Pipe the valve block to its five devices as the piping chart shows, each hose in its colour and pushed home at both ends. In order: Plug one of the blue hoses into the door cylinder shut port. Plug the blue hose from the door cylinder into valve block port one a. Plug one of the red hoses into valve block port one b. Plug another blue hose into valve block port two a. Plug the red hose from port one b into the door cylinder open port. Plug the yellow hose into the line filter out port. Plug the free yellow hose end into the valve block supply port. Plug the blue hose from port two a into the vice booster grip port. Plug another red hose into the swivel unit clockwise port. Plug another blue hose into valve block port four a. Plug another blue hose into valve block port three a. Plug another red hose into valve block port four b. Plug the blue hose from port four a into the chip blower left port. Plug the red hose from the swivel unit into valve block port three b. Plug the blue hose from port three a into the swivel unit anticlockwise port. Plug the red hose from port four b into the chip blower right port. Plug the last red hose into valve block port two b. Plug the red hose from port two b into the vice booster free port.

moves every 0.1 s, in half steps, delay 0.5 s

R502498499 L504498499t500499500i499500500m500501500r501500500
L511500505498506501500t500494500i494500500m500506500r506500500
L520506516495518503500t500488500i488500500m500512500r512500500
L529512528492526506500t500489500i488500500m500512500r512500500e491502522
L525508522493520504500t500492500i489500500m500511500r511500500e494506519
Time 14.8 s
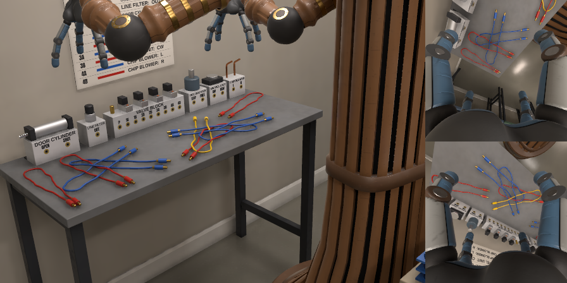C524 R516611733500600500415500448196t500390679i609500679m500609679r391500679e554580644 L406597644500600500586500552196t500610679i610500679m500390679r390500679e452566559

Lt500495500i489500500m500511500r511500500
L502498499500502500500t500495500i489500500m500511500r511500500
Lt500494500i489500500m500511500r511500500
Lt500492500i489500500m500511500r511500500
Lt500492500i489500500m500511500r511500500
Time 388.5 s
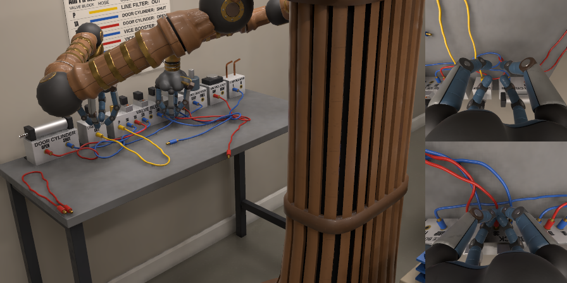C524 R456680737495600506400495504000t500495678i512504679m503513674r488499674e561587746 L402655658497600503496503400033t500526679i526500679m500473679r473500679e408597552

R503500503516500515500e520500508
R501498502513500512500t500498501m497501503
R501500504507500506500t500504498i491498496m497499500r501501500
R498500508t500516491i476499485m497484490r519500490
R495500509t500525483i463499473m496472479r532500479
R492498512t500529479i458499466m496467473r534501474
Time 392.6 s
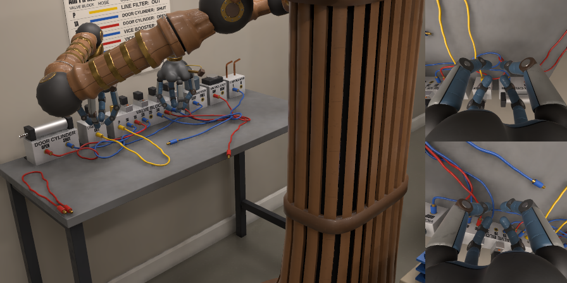C524 R460667720496600502408497461033t500474679i526500679m500526679r474500679e562578749 L402655658497600503496503400033t500526679i526500679m500473679r473500679e408597552

R497494447498448506500e483494495
R499494449499452504500
R500494458499458504500
R502496465497464503500
R503498476498474501500
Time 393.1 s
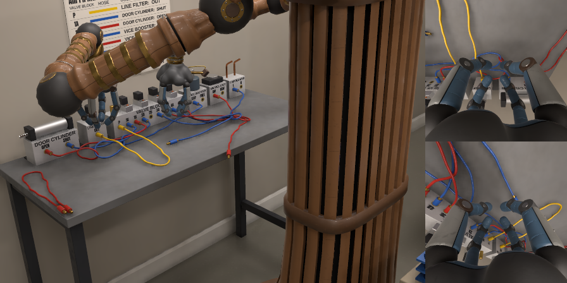C524 R459666705491600499440494420033t500474679i526500679m500526679r474500679e559576748 L402655658497600503496503400033t500526679i526500679m500473679r473500679e408597552

R503500484498484501500
R503500490498492501500
hold
R504498501500500500500
R504498501
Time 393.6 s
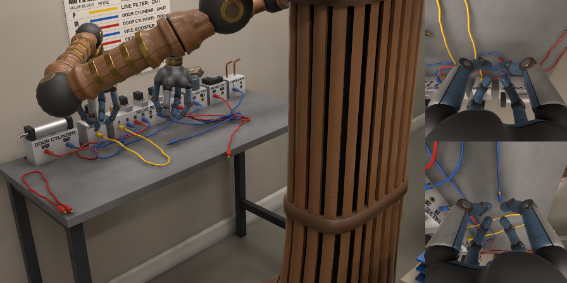C524 R458665692489599493481491402033t500474679i526500679m500526679r474500679e556575747 L402655658497600503496503400033t500526679i526500679m500473679r473500679e408597552

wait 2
R506516502503500497500
R510538503506498493500
R513558504509498490500e472514483
R515568507510498488500e468516480
R515566507509498490500e473524479
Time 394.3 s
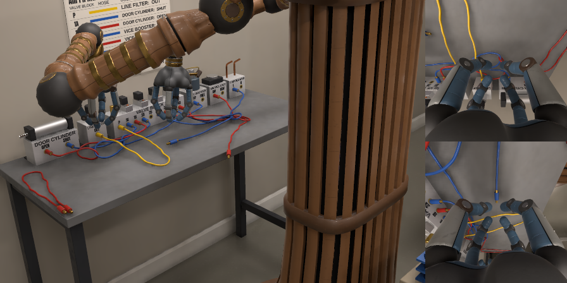C524 R458665690489599491488490401033t500474679i526500679m500526679r474500679e555575747 L402655658497600503496503400033t500526679i526500679m500473679r473500679e408597552

R511558503506500493500e482524484
R508544502503500497500e487520488
R504528501e494516492
R502514501e497510495
Re497504497
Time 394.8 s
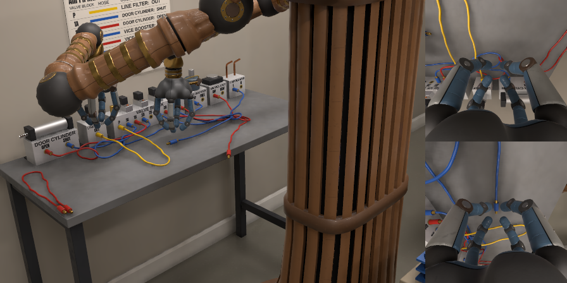C524 R461677691497600497489497401033t500474679i526500679m500526679r474500679e550578744 L402655658497600503496503400033t500526679i526500679m500473679r473500679e408597552

Rt500499500
hold
Rt500502500i497500500m500498500r502500500
Rt500504500i495500500m500496500r505500500
Rt500504500m500496500
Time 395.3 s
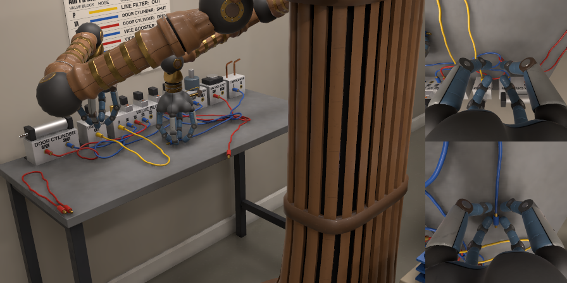C524 R462687692500600500490500401032t500475679i526500679m500526679r474500679e548583741 L402655658497600503496503400033t500526679i526500679m500473679r473500679e408597552

Rt500504500i495500500m500495500r505500500
Rt500504500i495500500m500495500r505500500
Rt500504500i495500500m500501500r499500500
Rt500504500i495500500
Rt500504500i495500500
Rt500504500i496500500
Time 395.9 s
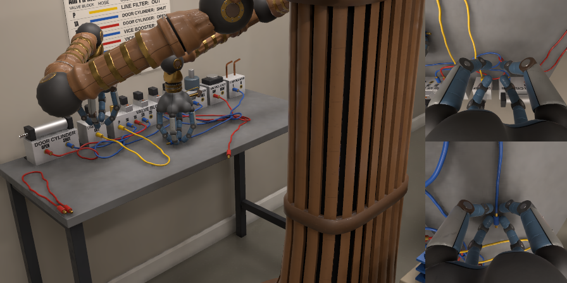C524 R462688692500600500490500401026t500478678i522500679m500523679r478500679e548583741 L402655658497600503496503400033t500526679i526500679m500473679r473500679e408597552

Rt500504500i495500500
Rt500505500i495500500
Rt500505500i494499500
Rt500506499i499499499
Rt500508498
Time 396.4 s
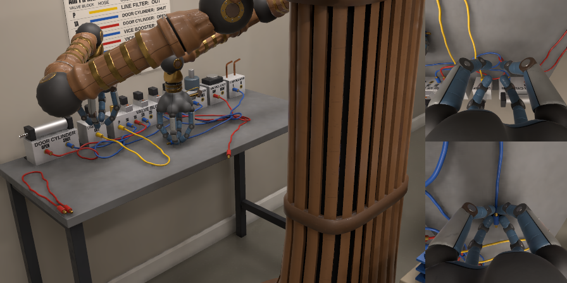C524 R462688692500600500490500401019t500484678i515500679m500523679r478500679e548583741 L402655658497600503496503400033t500526679i526500679m500473679r473500679e408597552

R502506499t500513493i482499490m500486493r514500493
R503496497t500521486i467497479m500472483r528500483
R503482497t500528479i457496468m500463474r536500474
R501466498t500526481i460495469m498468478r530502479
R502456501t500525481i460495468m498468477r530503478
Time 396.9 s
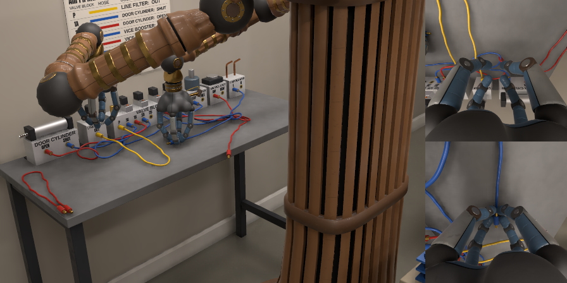C524 R462687692500600500490500401017t500487681i513501680m500523679r478500679e548582741 L402655658497600503496503400033t500526679i526500679m500473679r473500679e408597552

R502460501t500521484i463494471m503479485r525501482
R502468501t500520486i465494474m503481487r523501485
R502482501t500521484i463494471m503479485r525501482
R502492501t500522484r526501482
Rt500523483i462494470m503478484r526501481
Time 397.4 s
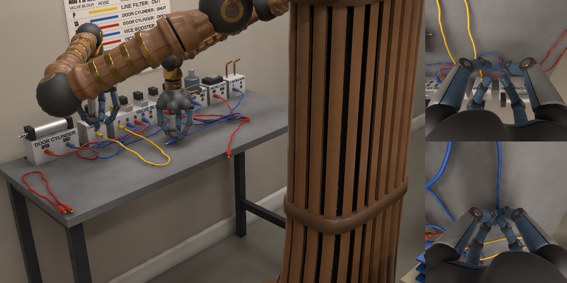C524 R462684692500600500490500401000t500494677i510506679m497510672r488499673e548581742 L401655658497600503496503400033t500526679i526500679m500473679r473500679e408597552

Ri461494469m503477483r527501480
Ri462495469
Rt500513489i473496479m503486490r518501488
Rt500494498i497496493m503503501r501501499
Rt500484502i514496500m503515507r488501505
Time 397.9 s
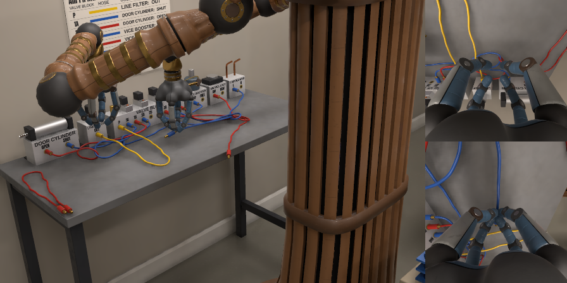C524 R462677692500600500490500401000t500494677i510506679m497509672r488499674e549578743 L402655658497600503496503400033t500526679i526500679m500473679r473500679e408597552

Rt500484502i517496501m503517508r487503505
Rt500486503i515498503m502513505r489502504
hold
Ri502499500
hold
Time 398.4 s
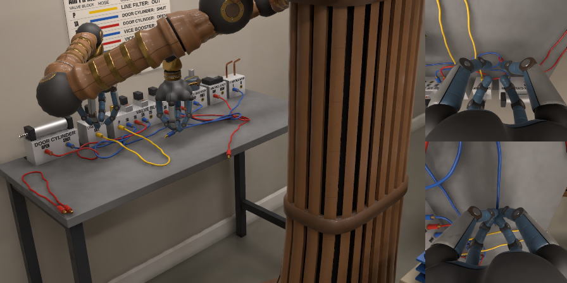C524 R462677692500600500490500401000t500492676i510504678m497509671r487497674e549578743 L402655658497600503496503400033t500526679i526500679m500473679r473500679e408597552

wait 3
R502496499
R502476499
R497456497499500502500
R485450487493500508500e503484505
R475456478490500514500e507496504
R475470478490500514500e508506502
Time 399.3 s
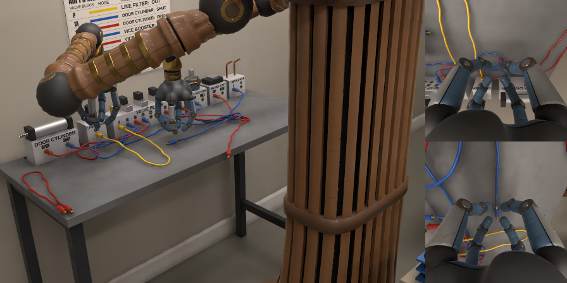C524 R462677692500600500490500401033t500473679i526500678m500526679r474500679e549578743 L402655658497600503496503400033t500526679i526500679m500473679r473500679e408597552

R480484482490500512500e508508502
R491492489e506506502
hold
hold
hold
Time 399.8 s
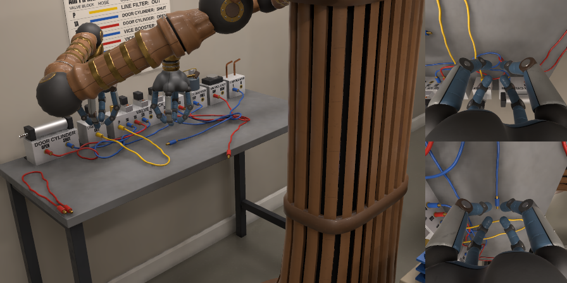C524 R457666689493600495490494401033t500473679i526500678m500526679r474500679e550575745 L402655658497600503496503400033t500526679i526500679m500473679r473500679e408597552

hold
R507512504501498498500
R512528508504498495500
R518542510506496493500
R522552511509494492500
R524556511509494490500
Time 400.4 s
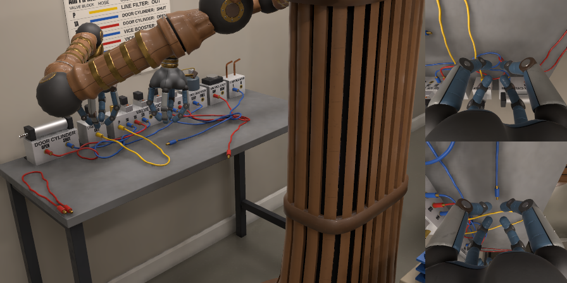C524 R455665687489599492490491401033t500473679i526500678m500526679r474500679e551575745 L402655658497600503496503400033t500526679i526500679m500473679r473500679e408597552

R519556512509496492500e481514486
R514550508506496493500
R508542507
R506532502502500499500
R504520501
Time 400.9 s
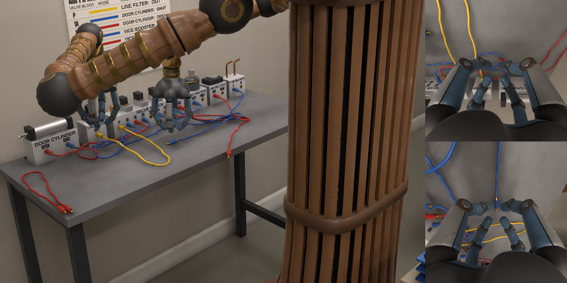C524 R459676689496600496494496400033t500473679i526500678m500526679r474500679e550578743 L402655658497600503496503400033t500526679i526500679m500473679r473500679e408597552

R504510499
hold
hold
Rt500502500i498500500m500498500r502499500
Rt500505500i496500500m500496500r504500500
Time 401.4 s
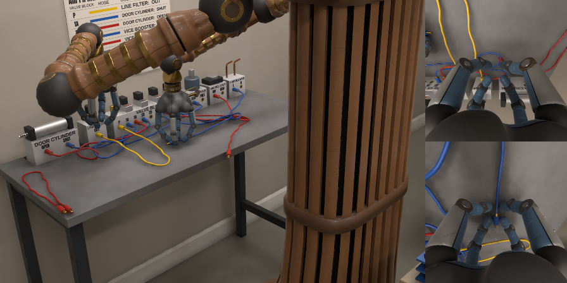C524 R461687692500600500495500400033t500474679i526500678m500526679r474500679e547583741 L402655658497600503496503400033t500526679i526500679m500473679r473500679e408597552

Rr504500500
Rt500504500i496500500m500496500r504500500
Rt500504500i496500500m500501500r499500500
Rt500504500
Rt500504501i496500501m500502501
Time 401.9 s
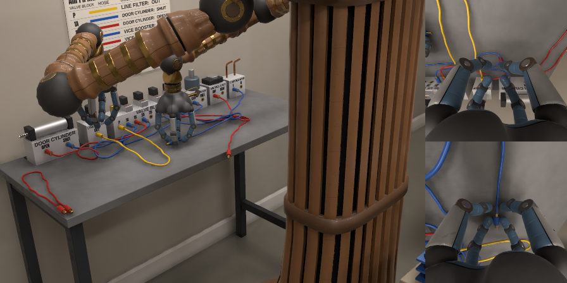C524 R461688692500600501495501400030t500475679i525500678m500525678r475500678e547583740 L402655658497600503496503400033t500526679i526500679m500473679r473500679e408597552

Rt500503501i497500501
Rt500504501i496500501
Rt500505500i495500500
Rt500505500i495500500m500501500
Rt500506500i494499500
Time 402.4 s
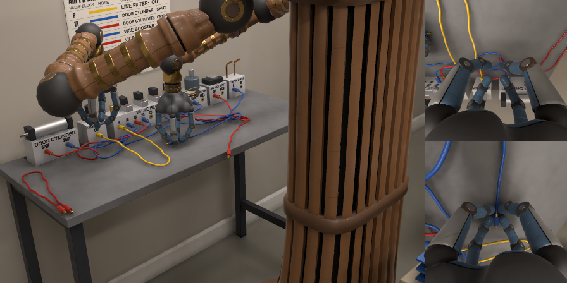C524 R461688692500600501495501400020t500483678i519500678m500523678r477500678e547583740 L402655658497600503496503400033t500526679i526500679m500473679r473500679e408597552

Rt500506499i499499499
Rt500507496i491499495m500492497r506500497
R502512492t500517489i475498485m500477488r522500489
R494508486t500525482i463497474m500465478r533500479
R485502479t500527480i460497470m499466476r530501479
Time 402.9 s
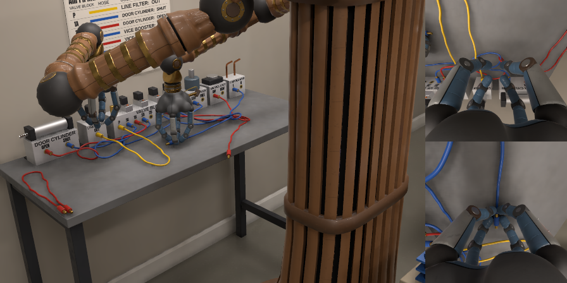C524 R461687692500600501495501400017t500488680i515501680m500524679r476500678e547583740 L402655658497600503496503400033t500526679i526500679m500473679r473500679e408597552

R478494470t500528480r528503480
R471484466i460496469m497475481
R470474468e464488481
R473468471t500522485i466496477m497481487r519502487
R478468477t500516490i474496484m497488493r511502493
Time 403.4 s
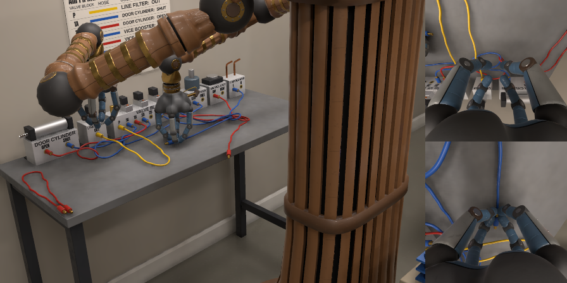C524 R460687691500600501495501400005t500491679i513503679m503515675r486497674e546583740 L402655658497600503496503400033t500526679i526500679m500473679r473500679e408597552

R486474485t500512492i479496488m497493496r506502496
R493484494t500513492
R499494498
hold
hold
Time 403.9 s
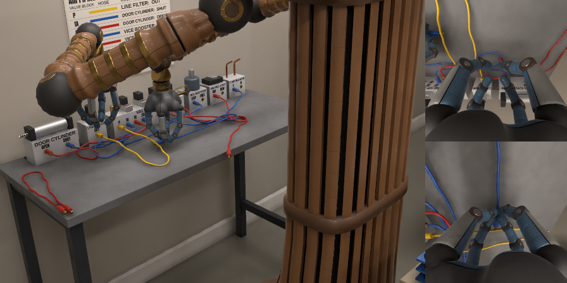C524 R452682683500600500496500400000t500492679i513504679m503511673r489498673e538581735 L402655658497600503496503400033t500526679i526500679m500473679r473500679e408597552

R513494512497506503500
R527490529496514505500
R541486546496524507500e559498539
R551482553494530507500
R555482560494532507500t500514491i477496486m497490494r509501495
R555484560496534507500t500513492i478496487m497491495r508501496
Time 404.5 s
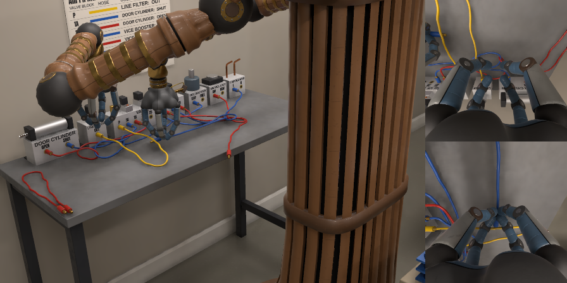C524 R451680681500600500495500400000t500492679i514504679m503512674r488498673e536580734 L402655658497600503496503400033t500526679i526500679m500473679r473500679e408597552

R555484560496536507500i479496488m497492495r507501496e586502532
R553484560498536508500t500515490i475496484m497488492r511501493e584500527
R551486559498536506500t500518488i471495481m497484490r515501491e579502522
R552490555498538506500t500520486i468495478m497481487r518501488e576506517
R550490557499538504500t500523484i464495474m497477483r521501485e573504514
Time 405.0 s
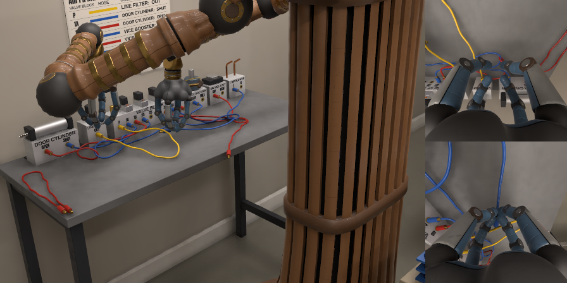C524 R461676693494600497473495404000t500492678i514504679m503512674r488499673e554580745 L402655658497600503496503400033t500526679i526500679m500473679r473500679e408597552

R550490555499538504500t500525482i461495471m497474481r524501483e570506509
R548490554501538504500t500526481i460495469m498473479r526501481e567506506
R548492554501536504500e564506503
R552492555501536502500e565506501
R556494558501536502500e565504499
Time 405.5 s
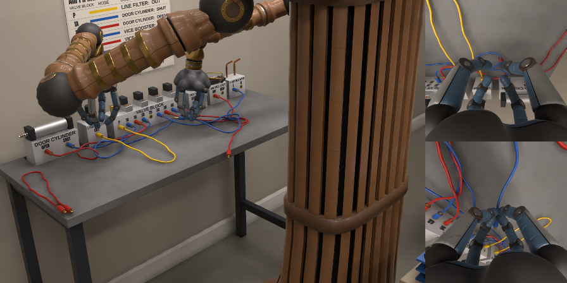C524 R474672710486599498442490419000t500493678i513505679m503513674r488499673e578581752 L402655658497600503496503400033t500526679i526500679m500473679r473500679e408597552

R557496561501534502500e566502497
R558496565501532502500e564502494
R557496567502532501500e561502493
R560498566500532500500e557500492
R560500566500530500500
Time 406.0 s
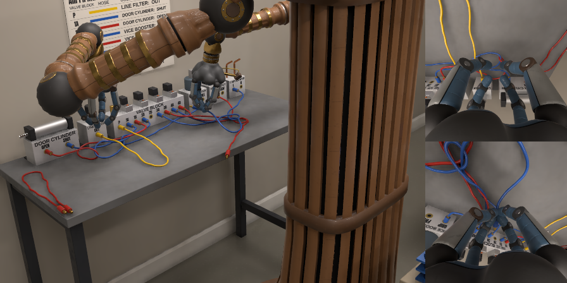C524 R488670726482598504417487445000t500494678i513505679m502512674r488499673e599582754 L402655658497600503496503400033t500526679i526500679m500473679r473500679e408597552

R561504568502528501500
R561508568502526501500
R560510570500524500500e546500487
R559514574501520498500e539498489
R554520579501516498500e528498492
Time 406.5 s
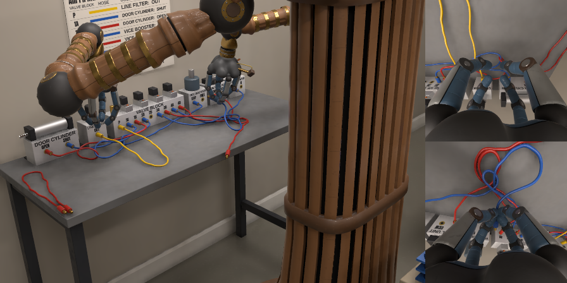C524 R503669744482598510405485474000t500494678i513505679m502512674r488499673e618582752 L402655658497600503496503400033t500526679i526500679m500473679r473500679e408597552

R527524577495510494500t500522484i463495472m498476483r522501484
R498526575490506491500t500520486i467495476m498479486r519501487
R477524562489502488500t500517488i470495479m498483488r516501490
R469518547491500489500t500520486i466495476m498479486r519501487
R472508531494500492500t500523484i463495472m498476483r523501484
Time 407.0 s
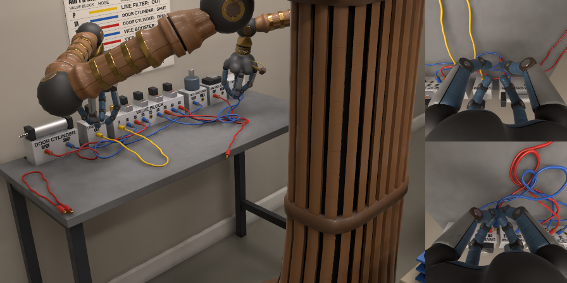C524 R520672764485598514401485497000t500494677i513505679m502512674r488499673e633583748 L402655658497600503496503400033t500526679i526500679m500473679r473500679e408597552

R482502520497500495500t500521485i465495474m498477484r522501485
R491500510t500519487i468495477m498481487r518501488
R499500502500500500500t500513492i476495485m498488493r511501494
R501498498t500511493i480495487m498492495r507501496
hold
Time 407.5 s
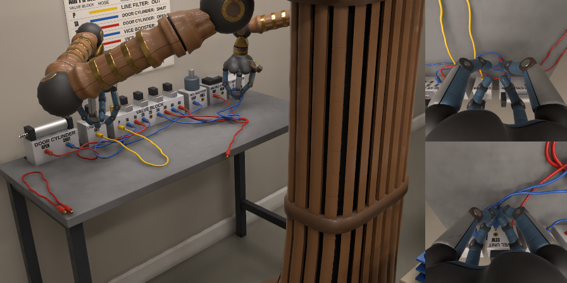C524 R519679783493600506400493503000t500494677i512505679m502512674r488499673e622583751 L402655659497600503496503400033t500526679i526500679m500473679r473500679e408597552

Rt500511493m498491495
Ri479495487
R501498496
R501496496
hold
